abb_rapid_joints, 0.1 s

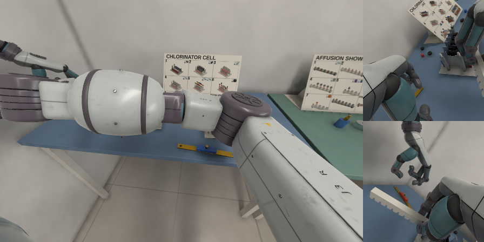R joints 120 -20 -83 101 23 -85 76, 486 532 152, 35 30 -89, 67 58 46, 9, tips 21 42 153, 30 71 154, 6 71 155. L joints 2 74 64 99 98 -87 -27, 531 693 164, 1 0 -100, -91 42 -1, 25, tips 24 -27 133, 25 -90 135, 9 -55 93. Torso joints 280. Camera 256 31 418, 71 28 -65, 37 -93 0
T_ROB_R: MoveAbsJ [119.5,-20.3,-83.0,100.7,22.7,-84.8,76.0], vmax, fine, tool0;
T_ROB_R: g_MoveTo 9.1;
T_ROB_R: Set_thumb [21.2,41.9,152.9];
T_ROB_R: Set_index [29.6,71.3,154.4];
T_ROB_R: Set_middle [5.8,71.5,154.7];
T_ROB_L: MoveAbsJ [1.8,73.7,64.0,98.7,98.1,-86.9,-27.2], vmax, fine, tool0;
T_ROB_L: g_MoveTo 25.2;
T_ROB_L: Set_thumb [24.3,-26.6,133.3];
T_ROB_L: Set_index [24.9,-89.6,135.5];
T_ROB_L: Set_middle [8.7,-54.8,92.6];
Set_torso [279.7];

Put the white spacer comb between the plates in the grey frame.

T_ROB_R: MoveAbsJ [123.8,-19.3,-82.1,99.4,31.3,-85.8,77.1], vmax, fine, tool0;
T_ROB_R: g_MoveTo 0.0;
T_ROB_R: Set_thumb [22.6,58.2,147.8];
T_ROB_R: Set_index [29.6,61.3,150.6];
T_ROB_R: Set_middle [5.9,65.2,152.1];
T_ROB_L: Set_thumb [24.4,-27.0,133.6];
T_ROB_L: Set_middle [8.7,-54.8,92.7];
Set_torso [280.6];
